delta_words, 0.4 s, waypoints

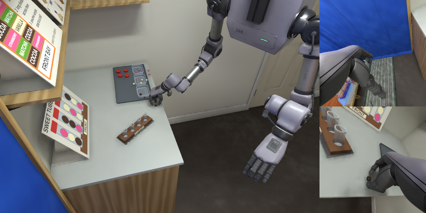R -26 1014 1077, 0 100 0, -99 0 16, 12, tips 15 28 124, 22 66 126, 5 43 75, -11 40 66, -27 38 59. L 354 727 449, 0 100 0, 72 0 69, 96, tips 15 12 123, 26 -105 124, 5 -106 125, -16 -106 122, -40 -102 103. Base. Camera 1040, 0 70 72, 100 0 0

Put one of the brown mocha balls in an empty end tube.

R down 10 tipaway 0 close 1t500500500i500499500m500500500r500500500l500500500 L right 0 B500500500
